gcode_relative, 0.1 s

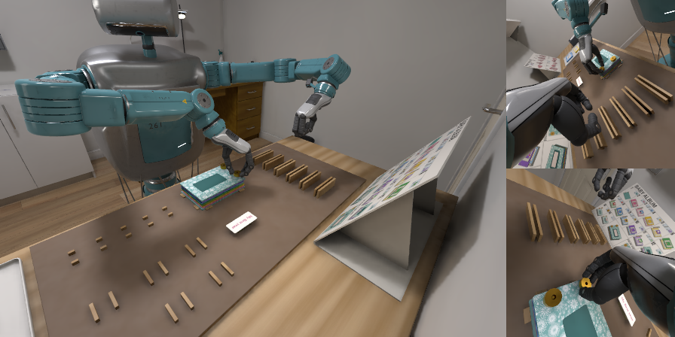R 492 46 863, -1 0 -100, 80 59 -1, 17, tips 15 31 124, 25 62 125, 6 62 125. L 572 257 942, 0 0 -100, -1 100 0, 2, tips 18 -35 106, 18 -59 108, 6 -44 74. Base. Camera 932 -350 1230, -59 62 -52, 71 70 4

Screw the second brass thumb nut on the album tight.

T1 G91 G1 X0.0 Y0.1 Z-0.6 A0.1 B0.1 C-11.0 S1.6
